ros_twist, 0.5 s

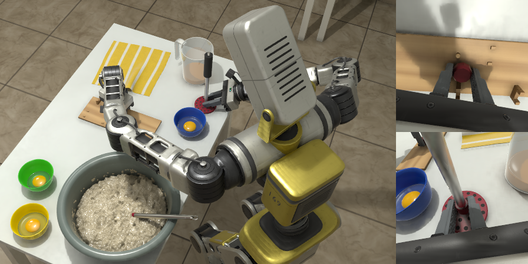R 482 -95 25, 55 67 -50, 77 -64 0, 21. L 592 205 24, 0 0 -100, 91 41 0, 31. Base. Camera -449 614 1403, 48 -35 -80, -56 -83 3

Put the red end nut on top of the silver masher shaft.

right_twist: {linear: {x: 0.000, y: 0.000, z: 0.000}, angular: {x: 0.00, y: 0.00, z: 0.00}}
right_gripper: {position: 0.000}
left_twist: {linear: {x: -0.008, y: -0.023, z: 0.144}, angular: {x: 0.00, y: -0.01, z: 0.31}}
left_gripper: {position: 0.021}
cmd_vel: {linear: {x: 0.000, y: 0.000}, angular: {z: 0.000}}
